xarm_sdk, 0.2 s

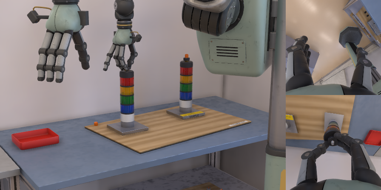R 559 -306 270, -1 0 -100, 38 93 0, 18, tips 0 -19 145, 23 11 147, 0 16 146, -23 82 144. L 338 446 406, 0 0 -100, 0 -100 0, 126, tips 0 76 145, 23 -74 147, 0 -74 147, -23 -74 147. Base. Camera -246 1357 608, 39 -89 -24, -92 -40 0
right.set_servo_cartesian([559.5, -306.4, 269.6, -179.7, -0.2, 157.7])
right.set_gripper_position(120)
right.move_thumb(0.0, -19.5, 144.5)
right.move_index(23.0, 10.7, 146.6)
right.move_middle(0.0, 16.1, 146.0)
right.move_ring(-23.0, 82.0, 143.8)
left.set_servo_cartesian([338.3, 446.3, 405.7, 179.9, 0.1, 0.0])
left.set_gripper_position(850)
left.move_thumb(0.0, 75.7, 144.9)
left.move_index(23.0, -74.1, 146.5)
left.move_middle(0.0, -74.1, 146.5)
left.move_ring(-23.0, -74.1, 146.5)
base.move(0.0, 0.0, 0.0)

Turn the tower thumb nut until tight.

right.set_servo_cartesian([558.1, -310.2, 269.9, -179.7, -0.3, 128.7])
right.set_gripper_position(19)
right.move_thumb(0.0, -11.8, 142.7)
right.move_index(23.0, 5.1, 144.5)
right.move_middle(0.0, 8.8, 143.5)
right.move_ring(-23.0, 81.6, 144.0)
left.set_servo_cartesian([338.1, 446.1, 405.5, 179.9, 0.1, 0.0])
base.move(-0.1, 0.0, 0.0)
